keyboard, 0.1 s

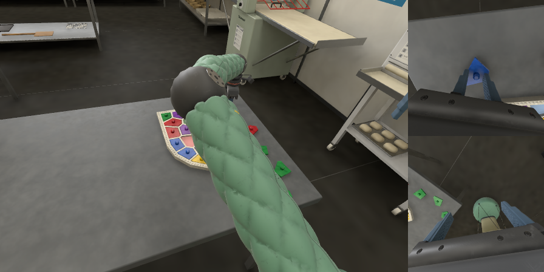R 598 308 428, 0 100 0, 96 0 -28, 110. L 165 594 837, 0 100 0, 2 0 -100, 32. Base. Camera 615, 5 69 72, 100 -8 0

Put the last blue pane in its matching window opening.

L> x23
